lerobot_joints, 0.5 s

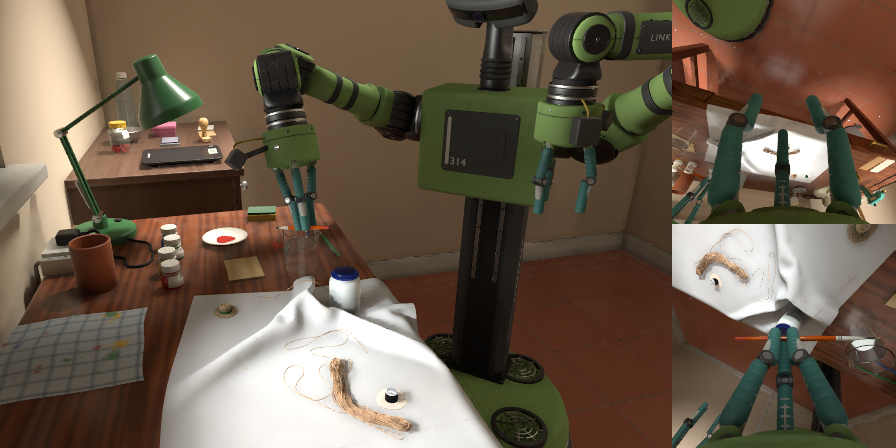R joints 118 32 -111 73 -57 74 30, 589 -135 904, 16 30 -94, 13 -95 -28, 10. L joints 142 43 -122 105 127 -89 54, 420 198 945, 0 0 -100, -6 100 0, 58. Torso joints 525. Camera 1219 287 1202, -80 -47 -37, -50 86 0
{"right_j1.pos": 117.9, "right_j2.pos": 31.7, "right_j3.pos": -111.5, "right_j4.pos": 72.7, "right_j5.pos": -57.5, "right_j6.pos": 73.7, "right_j7.pos": 29.9, "right_grip.pos": 10, "left_j1.pos": 142.2, "left_j2.pos": 42.7, "left_j3.pos": -121.6, "left_j4.pos": 104.6, "left_j5.pos": 126.8, "left_j6.pos": -89.1, "left_j7.pos": 54.4, "left_grip.pos": 57, "t1.pos": 524.5}

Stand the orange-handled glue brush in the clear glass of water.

{"right_j1.pos": 119.0, "right_j2.pos": 55.9, "right_j3.pos": -105.3, "right_j4.pos": 96.9, "right_j5.pos": -55.6, "right_j6.pos": 56.3, "right_j7.pos": 32.5, "right_grip.pos": 5, "left_j1.pos": 142.3, "left_j2.pos": 42.7, "left_j3.pos": -121.6, "left_j4.pos": 104.7, "left_j5.pos": 126.7, "left_j6.pos": -89.1, "left_j7.pos": 54.5, "left_grip.pos": 57, "t1.pos": 524.5}
